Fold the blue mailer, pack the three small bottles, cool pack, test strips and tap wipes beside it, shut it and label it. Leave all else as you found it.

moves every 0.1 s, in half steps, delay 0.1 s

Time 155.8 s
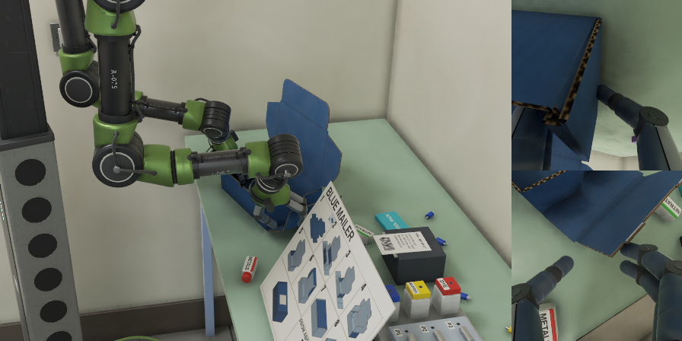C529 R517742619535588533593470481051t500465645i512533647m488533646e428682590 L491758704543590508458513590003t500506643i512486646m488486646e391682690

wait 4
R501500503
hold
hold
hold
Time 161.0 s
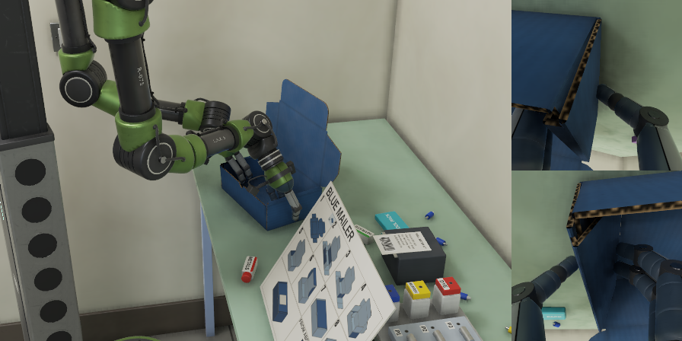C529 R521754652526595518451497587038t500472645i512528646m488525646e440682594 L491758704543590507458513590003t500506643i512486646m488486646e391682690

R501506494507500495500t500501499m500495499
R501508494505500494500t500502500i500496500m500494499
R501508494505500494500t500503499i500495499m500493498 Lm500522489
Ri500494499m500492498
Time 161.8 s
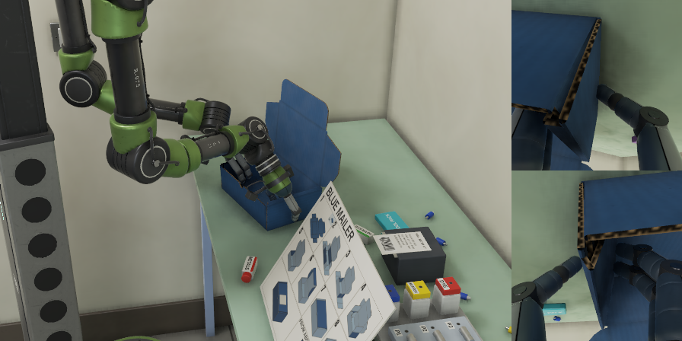C529 R521754651530593523450495587032t500477643i512527646m488524646e438682592 L491758703543590507458513590003t500506643i512486646m488486646e391682690

Rt500506499i500489498m500487497
R501502494t500506499i500489498m500486497
Rt500506499i500488498m500486497
Rt500506498i500488497m500485496
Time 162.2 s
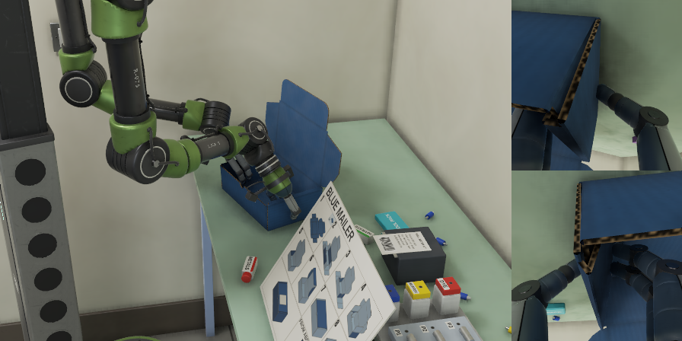C529 R521755651530592524449494586020t500484642i512523646m488520646e438682592 L491758703543590507458513590003t500506643i512486646m488486646e391682690

Rt500507498i500487497m500484496
Rt500508497i500486496m500483495
R500500496t500508497i500486496m500483494 Lt500482491i500521490
Rt500509497i500486496m500482494
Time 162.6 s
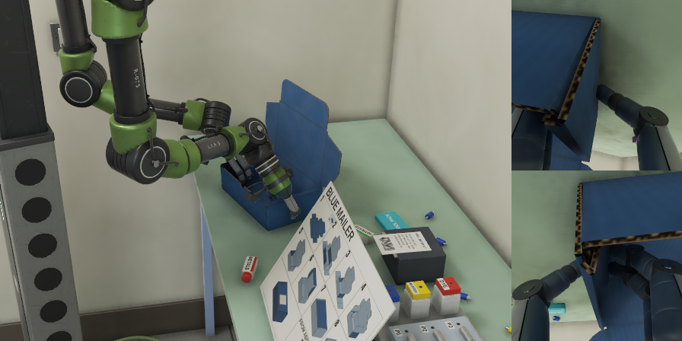C529 R521755651530592524449495586015t500486642i512519646m488517647e438682592 L491758703543590507458513590003t500506643i512486646m488486646e391682690

Rt500510496i500486495m500482493
Rt500511496i500486495m500482493
R500498496500502500500t500512496i500486495m500481493
Rt500512495i500485494m500481492
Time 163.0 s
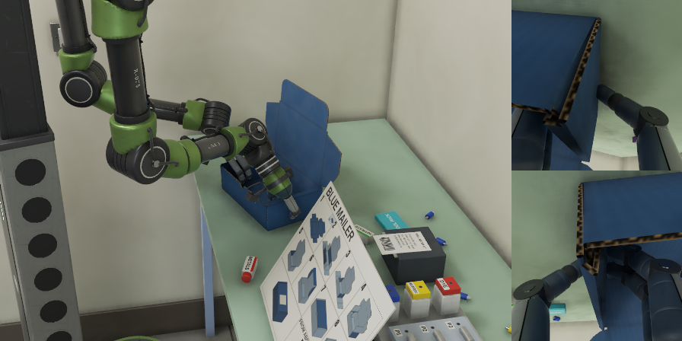C529 R521755651530592523449495586013t500487642i512517646m488516647e438682592 L491758703543590507458513590003t500506643i512486646m488486646e391682690

Rt500512495i500485494m500480492
Rt500513494i500484494m500479491
Rt500514494i500482494m500478491
Rt500515493i500482493m500477490
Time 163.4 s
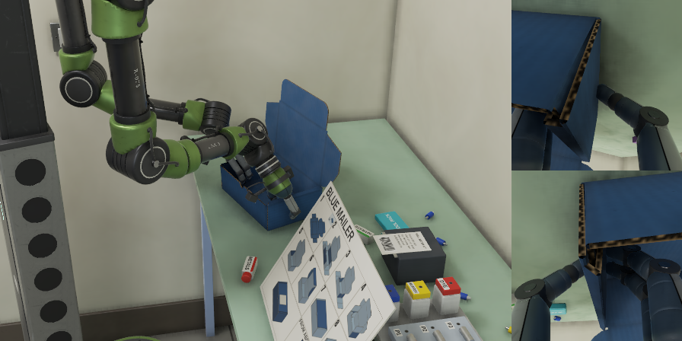C529 R521755651530592523450495586011t500488641i512516646m488515647e438682592 L491758703543590507458513590003t500506643i512486646m488486646e391682690

hold
Rt500516492i500483492m500477489
hold
hold
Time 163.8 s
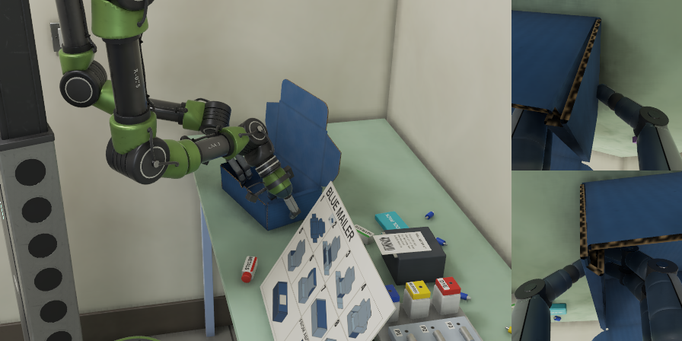C529 R521755651530592523450495586008t500489641i512515646m488514647e438682592 L491758703543590507458513590003t500506643i512486646m488486646e391682690

hold
hold
L496506500t500485493i500517492m500518491
L496502498t500494498i500507498m500507498
L497500496t500501500i500499500m500499500
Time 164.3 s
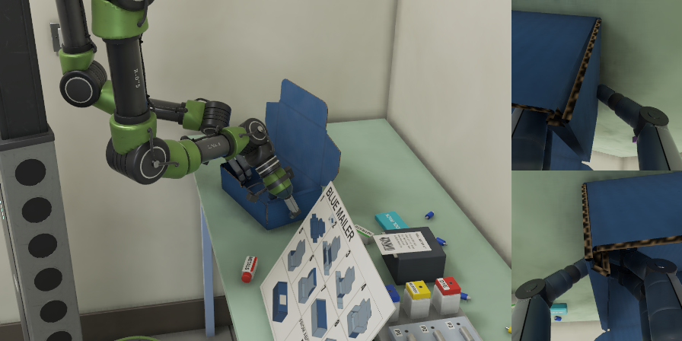C529 R521755650530592523450495586006t500490640i512513645m488512646e438682591 L491758703543590507458513590004t500507644i512486646m488486646e391682690

hold
Rt500514494i500485493m500478489 L496500498t500501500i500499500m500499500
L496494498t500502500i500498500m500498500
L492480498499502502500t500511500i500493500m500493500
L488464497497502501500t500522500i500484500m500485500
